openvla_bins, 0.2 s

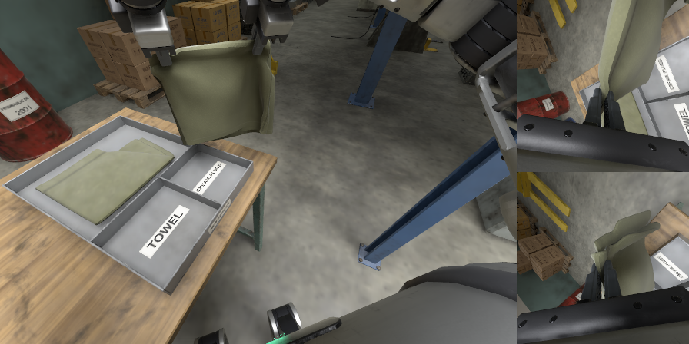R -4 -282 431, -22 10 97, 28 96 -4, 7. L -186 -229 382, -22 10 97, 28 96 -4, 6. Base. Head -17 49. Camera 467, 0 -66 -75

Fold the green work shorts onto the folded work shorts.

127 128 128 128 128 128 16 127 128 128 128 128 128 16 134 129 149 128 128
